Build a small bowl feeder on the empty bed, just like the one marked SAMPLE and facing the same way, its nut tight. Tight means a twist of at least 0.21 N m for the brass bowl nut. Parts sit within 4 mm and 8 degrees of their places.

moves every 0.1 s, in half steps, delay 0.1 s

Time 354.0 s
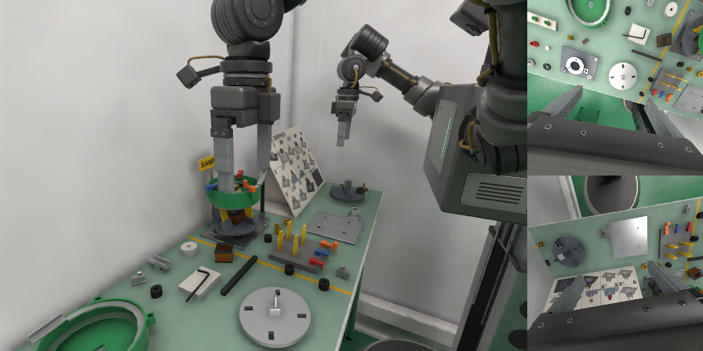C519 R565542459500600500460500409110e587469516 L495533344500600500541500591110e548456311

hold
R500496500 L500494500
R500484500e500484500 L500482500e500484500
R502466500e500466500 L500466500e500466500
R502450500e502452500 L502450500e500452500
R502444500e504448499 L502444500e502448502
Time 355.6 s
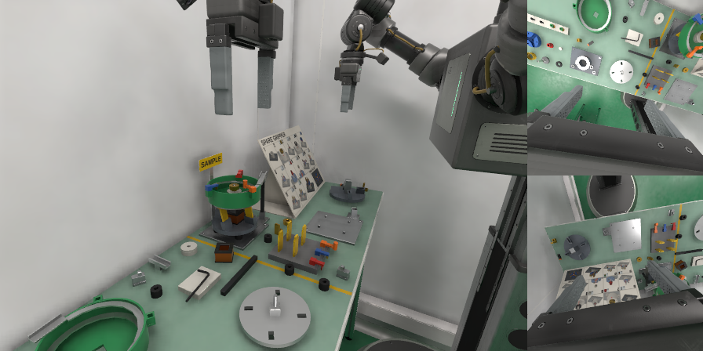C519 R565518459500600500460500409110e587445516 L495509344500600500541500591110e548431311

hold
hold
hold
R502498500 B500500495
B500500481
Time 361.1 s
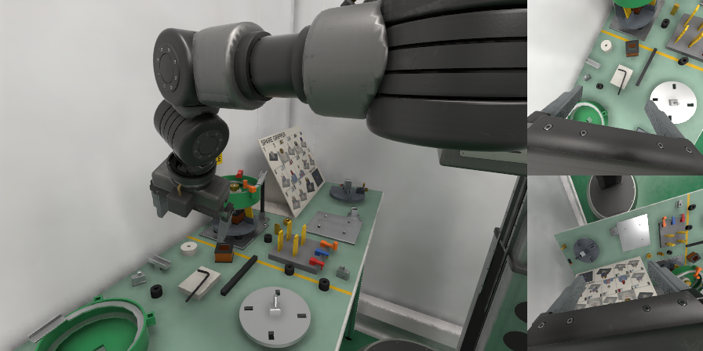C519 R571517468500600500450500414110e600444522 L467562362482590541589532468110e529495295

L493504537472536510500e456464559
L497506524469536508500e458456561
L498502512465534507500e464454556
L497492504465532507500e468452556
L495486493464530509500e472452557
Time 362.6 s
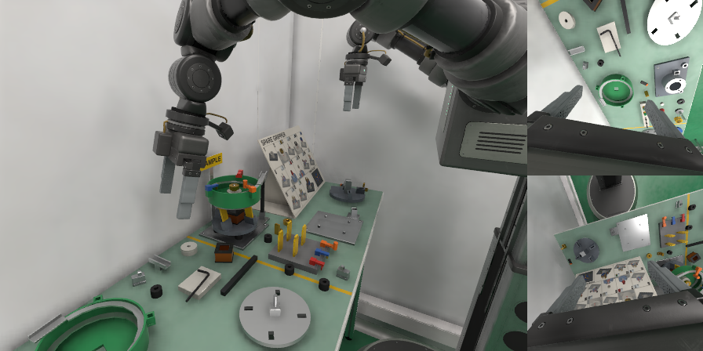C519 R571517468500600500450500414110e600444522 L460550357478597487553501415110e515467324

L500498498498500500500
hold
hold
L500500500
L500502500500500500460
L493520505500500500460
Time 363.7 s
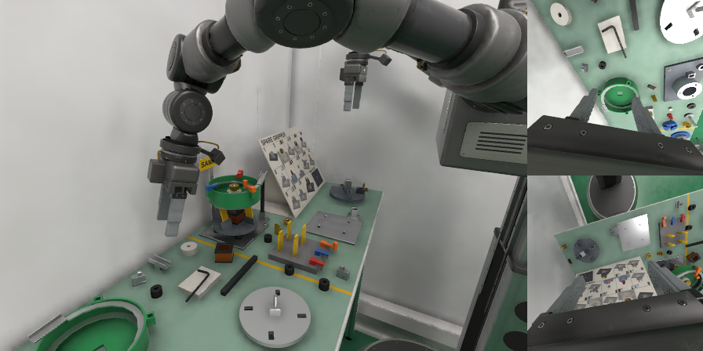C519 R571517468500600500450500414110e600444522 L452573361478597486553500415041e509479332

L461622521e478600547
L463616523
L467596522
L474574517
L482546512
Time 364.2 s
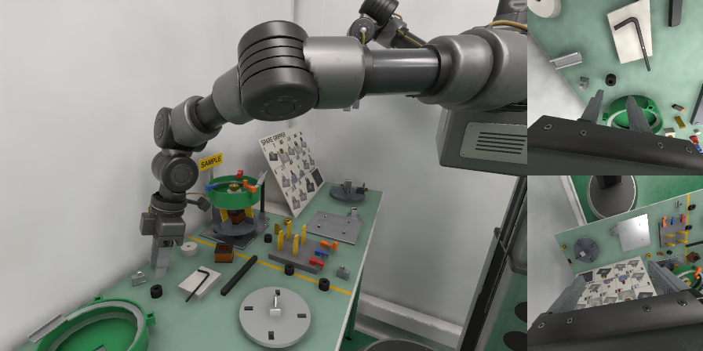C519 R571517468500600500450500414110e600444522 L444597366478597486553500415041e505499346

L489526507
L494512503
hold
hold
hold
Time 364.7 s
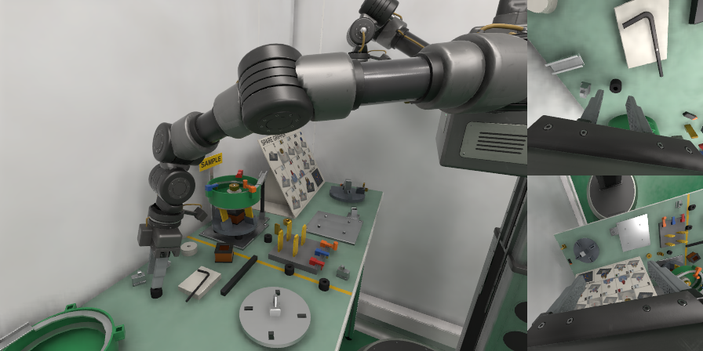C519 R571517468500600500450500414110e600444522 L443600366478597486553500415041e505502349

L500516500
L500534500
L502542502
L500534502
L500524502
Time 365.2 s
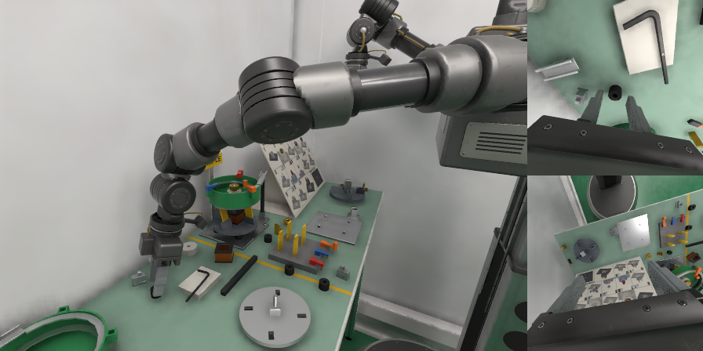C519 R571517468500600500450500414110e600444522 L443607367478597486553500415041e505507351

L498516498
hold
L500502500
hold
hold
hold
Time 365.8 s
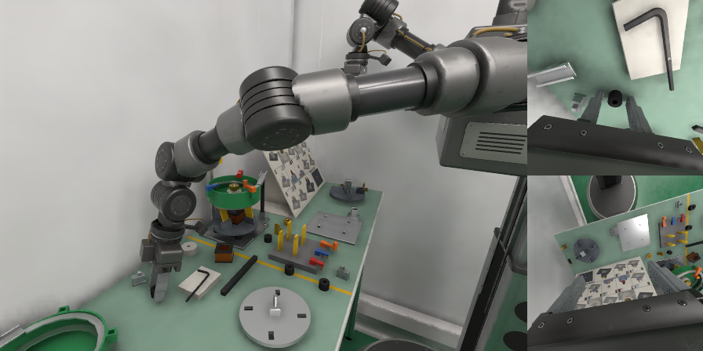C519 R571517468500600500450500414110e600444522 L443609367478597486553500415041e505509352

L500498500500500500460
hold
hold
L500500500
hold
hold
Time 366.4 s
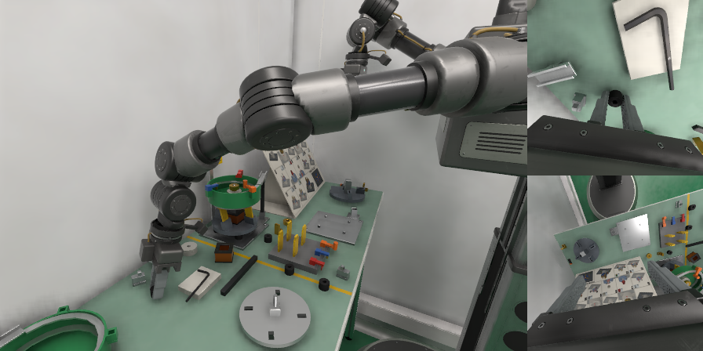C519 R571517468500600500450500414110e600444522 L443609366478597486553500415023e505509352

L504486503500502500500
L507462505
L524438517500510498500
L554426535499522496500
L578424551499534494500e502428454
L591430558501540492500e505434460
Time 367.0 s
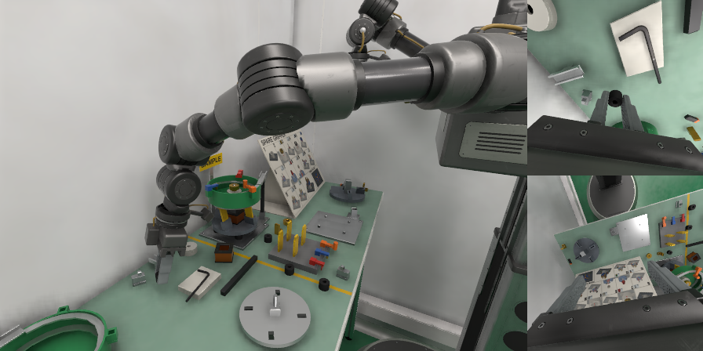C519 R571517468500600500450500414110e600444522 L449597371477597488544499410023e505497344

L599440563501542492500e506444473
L601450572501544492500
L605462574499546494500
L605470574501546494500
L609478577501546494500
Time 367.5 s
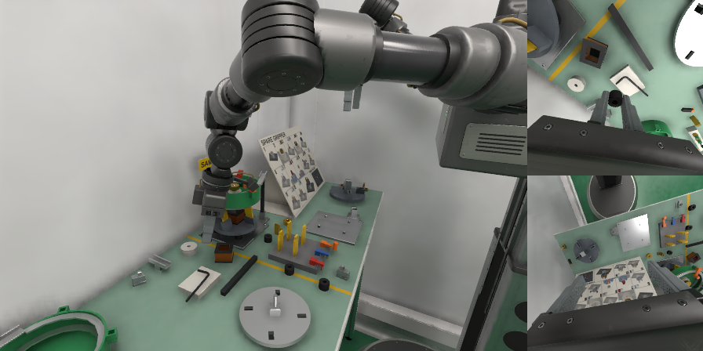C519 R571517468500600500450500414110e601445522 L476583390479598498504499400023e506486341

L613488575501546494500
L617494580501550496500e493486550
L615498578502548498500
L613504575502548498500
L613514574502548500500
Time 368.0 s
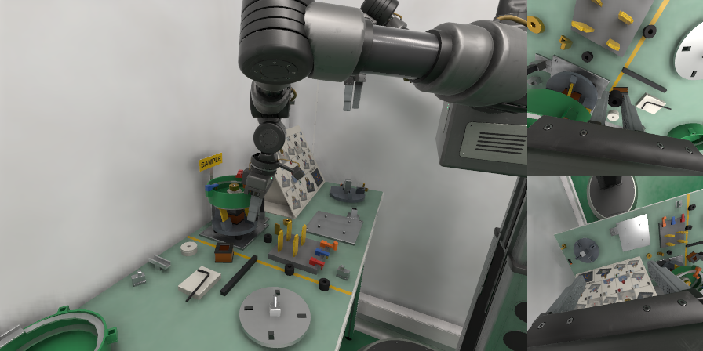C519 R571517468500600500450500414110e600444522 L500581407482598506469500405023e504484352

L611524573504548501500
L611532575504546501500e503524599
L607538573504544503500e508534606
L604542568503544504500e514542607
L599548563503542504500e519554599
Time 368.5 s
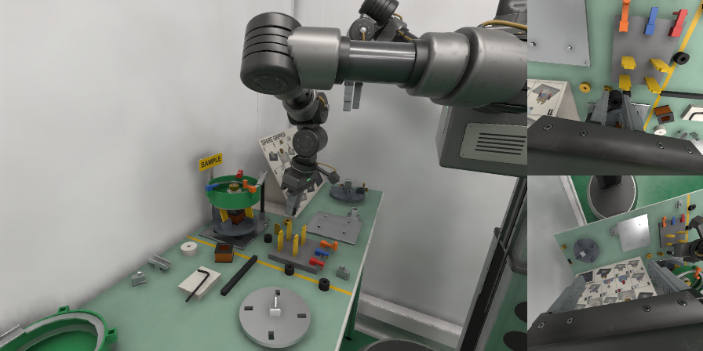C519 R571517468500600500450500414110e600444522 L530589428484597516431500427023e505492377

L587552556504538503500e525556586
L570550548504530503500
L548542533504522503500
L531532522502514502500
L518522515502508502500
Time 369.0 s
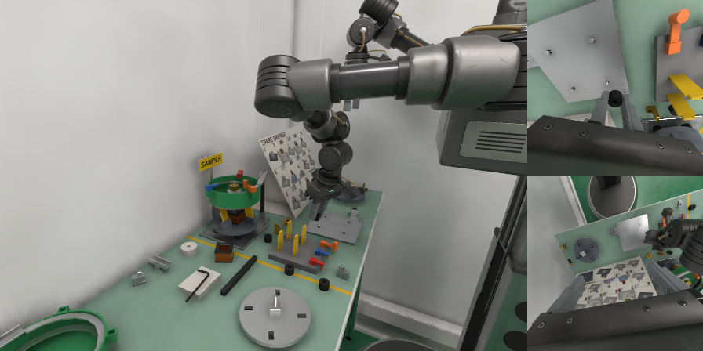C519 R571517468500600500450500414110e600444522 L545600438486597521416500446023e510504393

L511512508500504500500
L506504503500502500500
hold
L500500500
hold
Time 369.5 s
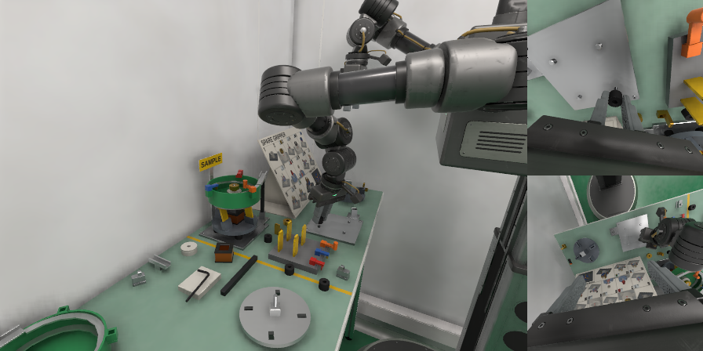C519 R571517468500600500450500414110e600444522 L546602440486597522415500447023e511505394

L500502500
L500508500
L502516500502500500500
L502520502
L500520502
L500516502
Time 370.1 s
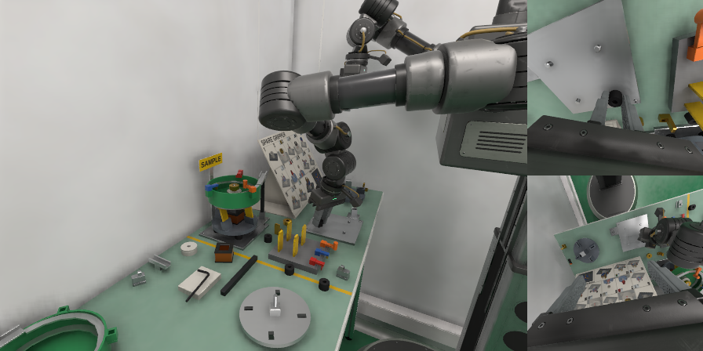C519 R571517468500600500450500414110e600444522 L547606440486597522415500447023e511508394

L500516502
L500508502
hold
hold
hold
R480502517500510500500e510490499 L500508502498500500514
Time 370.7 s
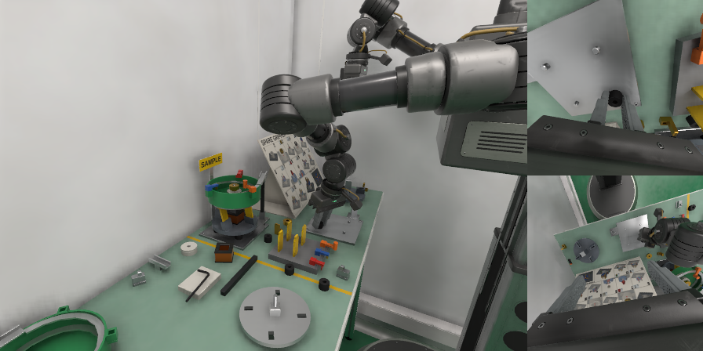C519 R572517468500600500450500414110e600444522 L547607440486596523415500447023e511510393

R457506533500522500500e517476494 L500504502498500500512
R430510553500536500500e520468488 L498482502
R415512565500544500500e513468481 L498452500500498498500
R406512572500550500500e502472470 L493414489501486494500
R402510572500552502500e487484464 L487392476501474492500
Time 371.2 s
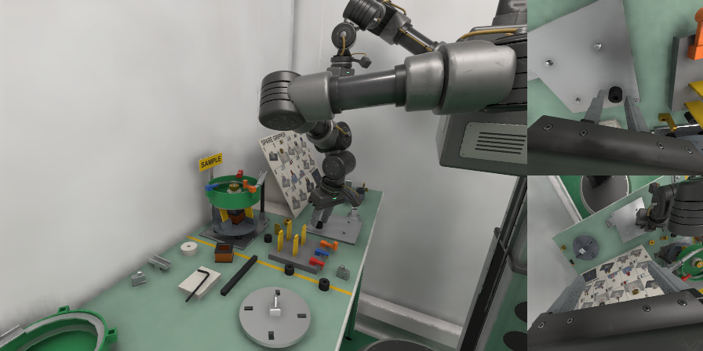C519 R557520479501600500430501429110e603438518 L546601440486596522416500446035e510503394

R403510566502550502500e475494458 L477384461500458488500
R407510562502546502500e465510461 L471394448500444486500
R422508552502536502500 L460430434498428482500
R440508539500526502500 L454470423499416480500e479464402
R463506523500518502500 L450494419499408478500e482484395
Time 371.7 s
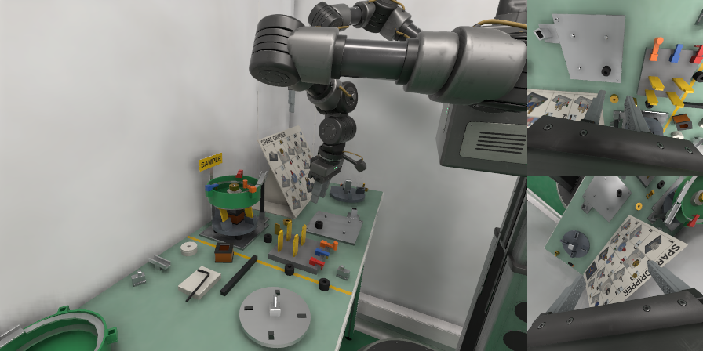C519 R535522494500600500408500461110e595440510 L538578426489598516455510411035e506483377

R478504513 L452500419499408480500
R491500507502506500500 L454502417496408481500
R498500502502502500500 L457502416494408483500
L455502413494406485500
L457506416494406487500
